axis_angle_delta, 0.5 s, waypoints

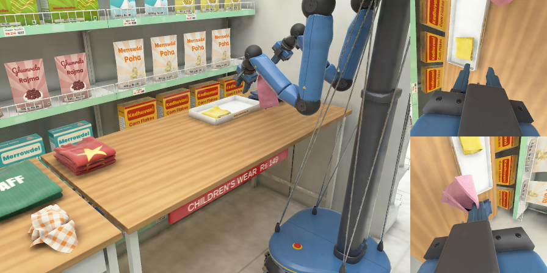R 463 -106 1091, 62 -2 -78, 78 -2 62, 3. L 463 142 1018, 49 -31 -81, -85 3 -52, 40. Base. Camera -518 1423 1454, 64 -66 -40, -72 -69 -1

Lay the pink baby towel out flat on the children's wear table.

right position: 0.1 1.7 0.3; rotation: 0.29 -0.96 -0.05 0.8; gripper: 0.0
left position: 0.3 -0.8 0.2; rotation: -0.61 -0.59 -0.53 0.9
base: 0.0 0.0 0.0
